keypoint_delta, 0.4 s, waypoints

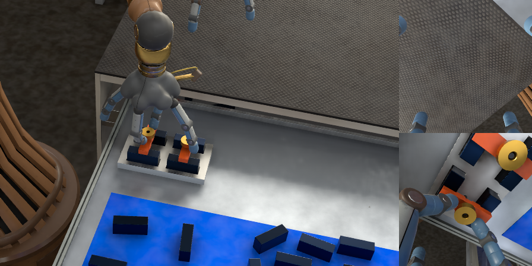R -31 1066 1156, -1 100 -1, -39 -1 -92, 35, tips 0 -28 179, 118 2 175, -1 27 179, -116 0 177. L 94 871 1424, 0 100 0, -33 0 -94, 195, tips 0 110 179, 110 0 179, 0 -110 179, -110 0 179. Camera 1147, 6 68 74, 100 -8 0

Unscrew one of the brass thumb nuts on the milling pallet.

R499500501526501486476501513t500500500i520498488m500501500r477500486 L500500499500500501500499501
